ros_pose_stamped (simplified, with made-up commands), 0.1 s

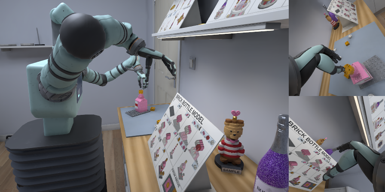R 413 -265 383, 16 -27 -95, 93 -27 24, 81, tips 13 -10 103, 18 89 104, 3 89 105. L 463 331 200, 0 0 -100, -53 85 0, 22, tips 13 -21 105, 18 -56 108, 3 -56 106. Base. Camera 228 -883 504, 19 94 -29, 98 -20 -2
right_pose: {position: {x: 0.4126, y: -0.2646, z: 0.3834}, orientation: {x: 0.797, y: 0.583, z: -0.016, w: 0.159}}
right_gripper: {position: 0.0806}
right_thumb: {thumb_x: 0.0127, thumb_y: -0.0103, thumb_z: 0.1033}
right_index: {index_x: 0.0178, index_y: 0.0890, index_z: 0.1043}
right_middle: {middle_x: 0.0034, middle_y: 0.0895, middle_z: 0.1053}
left_pose: {position: {x: 0.4632, y: 0.3307, z: 0.1998}, orientation: {x: 0.278, y: -0.961, z: 0.000, w: 0.002}}
left_gripper: {position: 0.0223}
left_thumb: {thumb_x: 0.0125, thumb_y: -0.0212, thumb_z: 0.1052}
left_index: {index_x: 0.0184, index_y: -0.0561, index_z: 0.1076}
left_middle: {middle_x: 0.0030, middle_y: -0.0560, middle_z: 0.1060}
base: {forward: 0.0000, left: 0.0000, turn_left: 0.000}

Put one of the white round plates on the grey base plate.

right_pose: {position: {x: 0.4131, y: -0.2645, z: 0.3832}, orientation: {x: 0.797, y: 0.583, z: -0.016, w: 0.160}}
right_thumb: {thumb_x: 0.0126, thumb_y: -0.0102, thumb_z: 0.1033}
left_pose: {position: {x: 0.4750, y: 0.3222, z: 0.1981}, orientation: {x: 0.345, y: -0.939, z: 0.003, w: 0.000}}
left_gripper: {position: 0.0448}
left_thumb: {thumb_x: 0.0126, thumb_y: -0.0108, thumb_z: 0.1049}
left_index: {index_x: 0.0178, index_y: -0.0679, index_z: 0.1061}
left_middle: {middle_x: 0.0031, middle_y: -0.0670, middle_z: 0.1052}
